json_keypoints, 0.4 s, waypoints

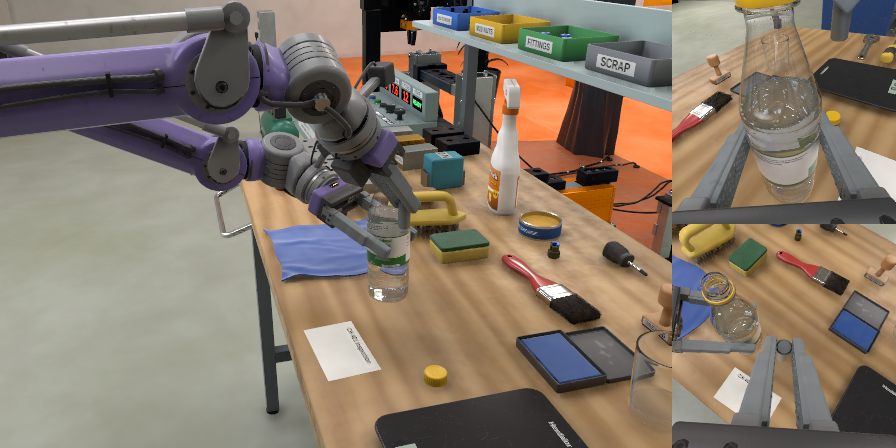R 698 -41 1109, 55 34 -76, 53 -85 0, 15. L 715 37 1013, 58 -74 -34, -79 -61 -1, 59. Camera 441 -744 1415, 21 89 -41, 97 -24 -2
{"right": {"points": [631.7, -82.2, 1200.0, 689.1, -26.3, 1109.0, 707.3, -55.8, 1109.0]}, "left": {"points": [646.1, 125.8, 1054.2, 683.8, 12.5, 1012.8, 746.7, 61.0, 1013.4]}}

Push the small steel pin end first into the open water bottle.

{"right": {"points": [603.2, -51.7, 1273.5, 662.4, 2.3, 1183.5, 674.0, -14.4, 1183.5]}, "left": {"points": [641.0, 118.7, 1054.8, 677.7, 6.7, 1013.5, 734.4, 46.7, 1013.8]}}
